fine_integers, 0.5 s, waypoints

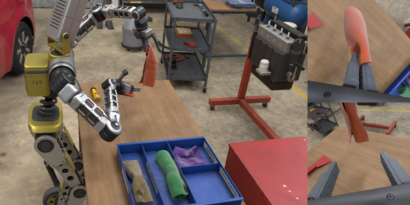R 426 40 223, 71 59 -37, 64 -77 0, 73. L 511 136 416, 27 9 -96, 50 -86 6, 3. Base. Camera 67 -1705 1130, 24 84 -49, 97 -23 7
42647,3974,22320,-21908,-7899,-14792,7332,51127,13626,41597,-29879,-8148,-4533,270,0,0,0

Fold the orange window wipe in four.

47045,7135,22679,-22000,-7432,-15243,7332,51138,13651,41585,-29876,-8169,-4536,0,-16,0,0
